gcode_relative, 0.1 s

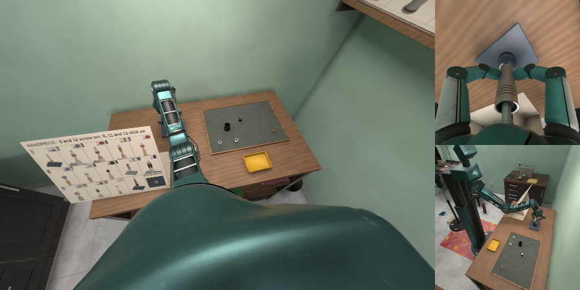R 668 25 903, 0 0 -100, -96 -28 0, 22, tips 0 -21 136, 16 9 136, -16 9 136. Base. Camera 98 -24 1493, 48 -19 -86, -36 -93 0

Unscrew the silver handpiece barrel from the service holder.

G91 G1 X0.0 Y0.0 Z0.0 A0.0 B0.0 C11.5 S7.5
